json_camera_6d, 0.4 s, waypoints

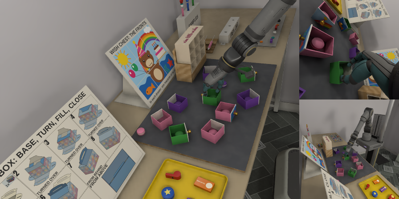R 235 -27 993, 12 59 80, -95 30 -8, 19, tips 12 17 104, 12 62 106, 5 37 59. Base. Camera 677, -19 -77 -61
{"arm": {"position": [0.235, -0.027, 0.993], "rotation": [0.281, 0.752, -0.596, -0.952, 0.295, -0.077], "gripper": 0.019, "thumb": [0.012, 0.017, 0.104], "index": [0.012, 0.062, 0.106], "middle": [0.005, 0.037, 0.059]}, "base": [0.000, 0.000, 0.000]}

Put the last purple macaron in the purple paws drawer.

{"arm": {"position": [0.233, -0.035, 0.988], "rotation": [0.281, 0.752, -0.596, -0.952, 0.295, -0.077], "gripper": 0.019, "thumb": [0.012, 0.017, 0.104], "index": [0.012, 0.062, 0.106], "middle": [0.005, 0.037, 0.062]}, "base": [0.000, 0.000, 0.000]}
